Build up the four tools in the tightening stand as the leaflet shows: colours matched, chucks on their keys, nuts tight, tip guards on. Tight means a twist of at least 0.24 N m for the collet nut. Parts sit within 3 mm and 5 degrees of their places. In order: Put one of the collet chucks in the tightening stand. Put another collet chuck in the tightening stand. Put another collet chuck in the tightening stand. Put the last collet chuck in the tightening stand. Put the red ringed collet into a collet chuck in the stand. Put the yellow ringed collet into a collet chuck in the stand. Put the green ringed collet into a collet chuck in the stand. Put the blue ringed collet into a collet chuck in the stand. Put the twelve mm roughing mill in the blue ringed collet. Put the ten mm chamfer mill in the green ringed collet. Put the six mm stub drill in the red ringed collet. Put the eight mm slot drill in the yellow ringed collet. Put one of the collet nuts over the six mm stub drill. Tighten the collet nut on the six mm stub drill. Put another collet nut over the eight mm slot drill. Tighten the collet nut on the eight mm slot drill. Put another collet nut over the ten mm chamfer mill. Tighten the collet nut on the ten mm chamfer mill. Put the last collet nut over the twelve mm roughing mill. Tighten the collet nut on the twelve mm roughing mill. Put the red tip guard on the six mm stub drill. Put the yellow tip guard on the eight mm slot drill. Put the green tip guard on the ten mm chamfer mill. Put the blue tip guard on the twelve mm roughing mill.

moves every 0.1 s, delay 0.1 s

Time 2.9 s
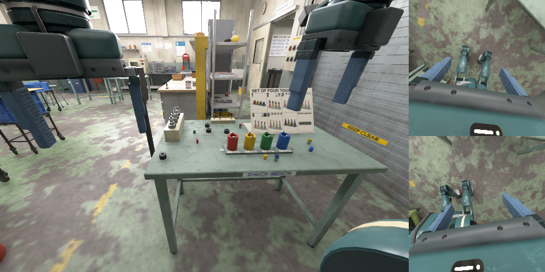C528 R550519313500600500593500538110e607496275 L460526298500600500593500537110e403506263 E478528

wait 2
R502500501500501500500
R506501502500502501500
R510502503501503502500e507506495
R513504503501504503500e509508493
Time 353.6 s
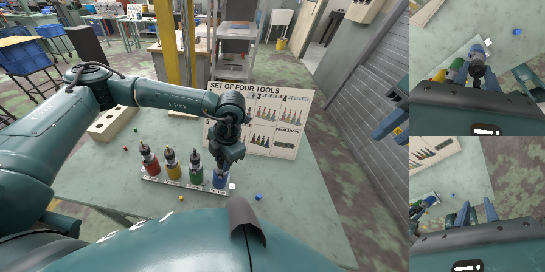C546 R598558303500600500595500469031e632526240 L514601315501600500549500413039e440539324 E512546

hold
hold
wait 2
L500491500
L500480500500499500485
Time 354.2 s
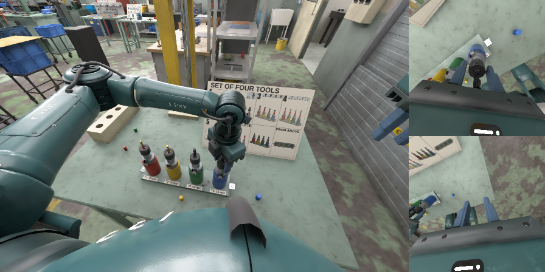C546 R598558303500600499595500469031e632526240 L514600315501600500550500413044e440539324 E512546

L498468501500496500500
L494460502500492500500
L483458506500488500500
L470463511499485500500
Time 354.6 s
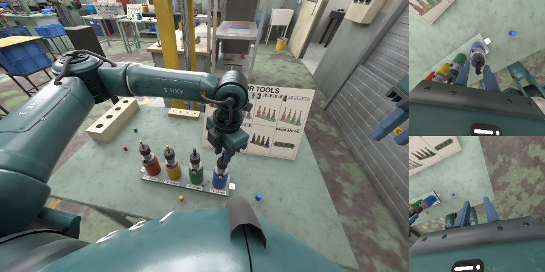C546 R598558303500600499595500469031e632526240 L512586316501600501557500418029e435531323 E512546

L458480515499484500500
L451497517500484501500
L449508518500484501500e451504484
L450513518500484500500e453506481
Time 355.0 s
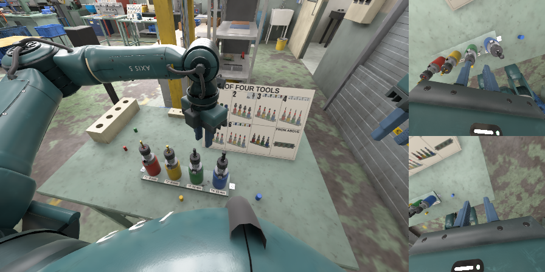C546 R598558303500600499595500469031e632526240 L494579322501600500574500433029e416530318 E512546

L450516519500484500500
L449517519500485501500
L447519520500485501500
L447518520500484501500
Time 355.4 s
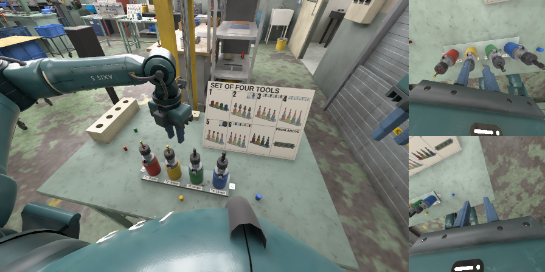C546 R598558303500600500595500469031e632526240 L469587331500600500589500455029e397535307 E512546

L447518520500484500500
L448517520500484500500
L449518519500484501500
L450518518500485501500e481503477
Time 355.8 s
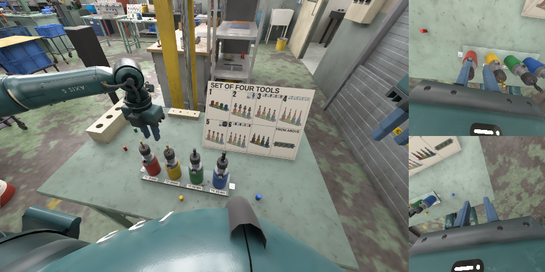C546 R598558303500600500595500469031e632526240 L449594339501600500597499475029e385539296 E512546

L450518518500485500500e484502479
L450519520500484500500e487503482
L450521520500484501500
L452521520501484501500
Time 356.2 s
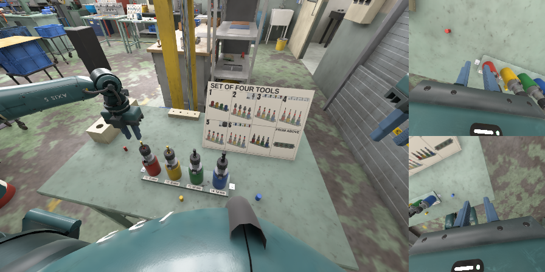C546 R598558303500600499595500469031e632526240 L425603348500600499600500501029e380540288 E512546

L456525518501485500500
L461528516500485500500
L471530513500487500500
L481529510500490501500
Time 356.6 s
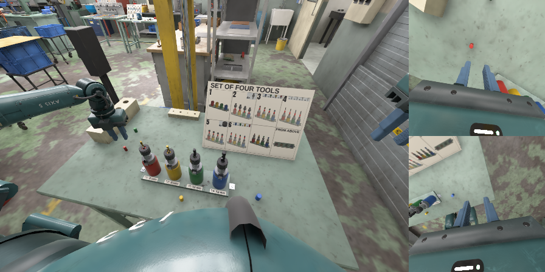C546 R598558303500600500595500469031e632526240 L409613354500600499598500520029e379543287 E512546

L489525506500493501500
L495520503501494500500
L499514501501496500500
L501509500500498500500
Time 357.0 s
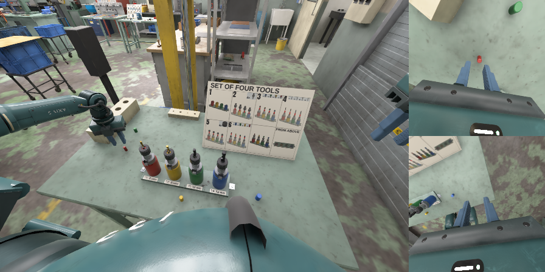C546 R598558303500600500595500469031e632526240 L405624356500600500595500531029e380546289 E512546

L501504500500499500500
hold
L500500499
hold
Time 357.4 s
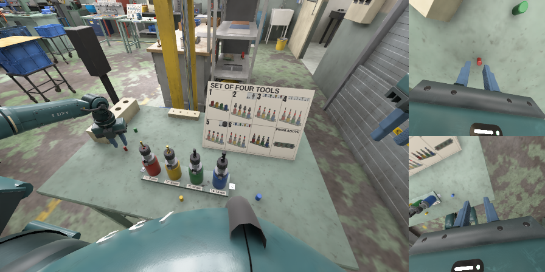C546 R598558303500600500595500469031e632526240 L405625356500600500595500532029e381546289 E512546

hold
hold
L502506502
L504512503
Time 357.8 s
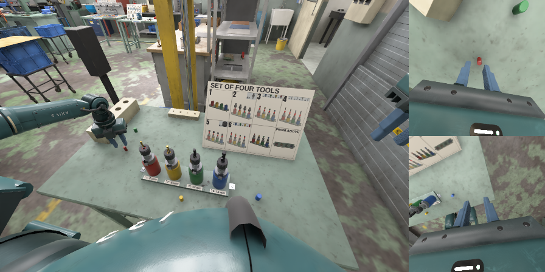C546 R598558303500600500595500469031e632526240 L405627356500600500595500532029e381546290 E512546

L504515502
L501514501
L500512500
L501508500
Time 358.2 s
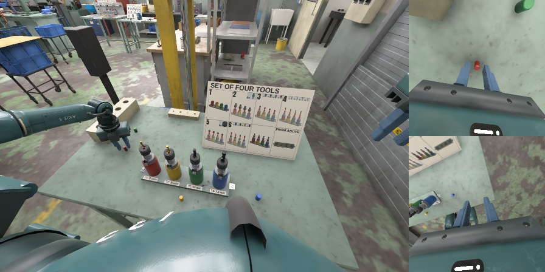C546 R598558303500600500595500469031e632526240 L406632356500600500595500532029e383548291 E512546

L501504500
L500501500
hold
L500500500500500500471
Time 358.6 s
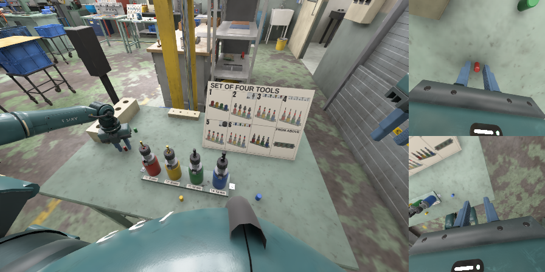C546 R598558303500600500595500469031e632526240 L406633356500600500595500532029e383549292 E512546

hold
hold
hold
hold
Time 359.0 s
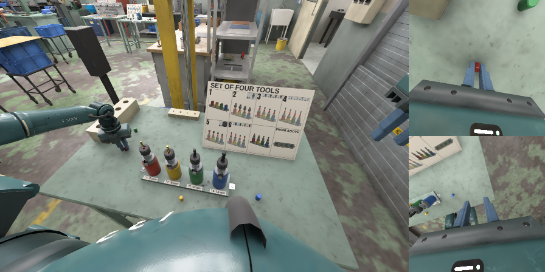C546 R598558303500600500595500469031e632526240 L406633356500600500595500532011e383549292 E512546

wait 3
L500491500
L501482499
L506472495e494488494
L513466491
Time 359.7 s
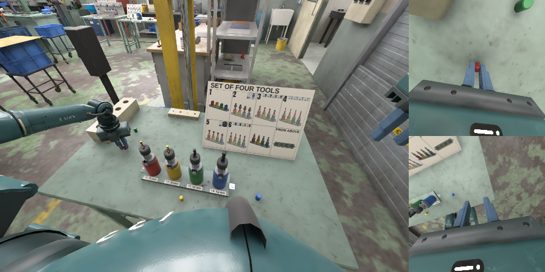C546 R598558303500600499595500469031e632526240 L407626356500600500595500532011e381546290 E512546

L521462486
L526462481
L528462479
L529462480
